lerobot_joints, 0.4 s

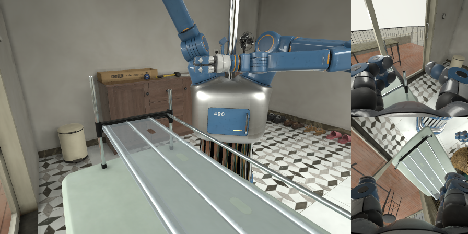R joints 8 20 11 51 -25 108 -96, 458 -337 1323, 0 0 -100, 0 100 0, 115, tips 0 -72 116, 15 70 117, -15 70 117. L joints 47 80 66 143 -20 -16 10, 319 -125 1085, 17 -98 0, -98 -17 0, 50, tips 0 37 109, 15 -35 110, -16 -35 110. Torso joints 206. Camera 1096 -23 1141, -92 -22 -32, -23 97 -2
{"right_j1.pos": 8.3, "right_j2.pos": 20.4, "right_j3.pos": 11.0, "right_j4.pos": 51.1, "right_j5.pos": -25.2, "right_j6.pos": 107.8, "right_j7.pos": -96.0, "right_grip.pos": 100, "right_thumb_x.pos": 0.0, "right_thumb_y.pos": -71.6, "right_thumb_z.pos": 115.8, "right_index_x.pos": 15.3, "right_index_y.pos": 70.5, "right_index_z.pos": 117.4, "right_middle_x.pos": -15.3, "right_middle_y.pos": 70.4, "right_middle_z.pos": 117.4, "left_j1.pos": 47.4, "left_j2.pos": 79.6, "left_j3.pos": 65.9, "left_j4.pos": 143.4, "left_j5.pos": -20.5, "left_j6.pos": -16.3, "left_j7.pos": 9.8, "left_grip.pos": 43, "left_thumb_x.pos": 0.0, "left_thumb_y.pos": 37.0, "left_thumb_z.pos": 108.6, "left_index_x.pos": 15.4, "left_index_y.pos": -35.3, "left_index_z.pos": 110.2, "left_middle_x.pos": -15.6, "left_middle_y.pos": -35.5, "left_middle_z.pos": 110.0, "t1.pos": 205.8}

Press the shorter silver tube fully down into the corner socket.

{"done": true}
